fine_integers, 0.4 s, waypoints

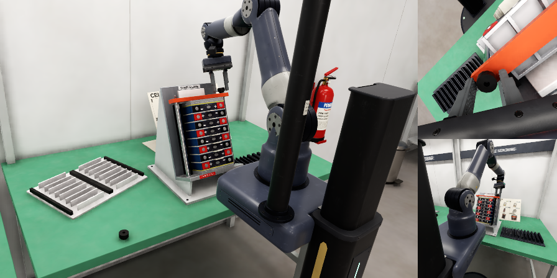R 509 -108 355, -41 1 -91, 42 89 -18, 38. Base. Camera -502 746 704, 71 -58 -40, -60 -80 8
50891,-10794,35502,-6440,-26479,1193,3793,0,0,0

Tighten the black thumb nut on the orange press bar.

50854,-10844,35456,-6421,-26472,1196,2804,8,-4,0
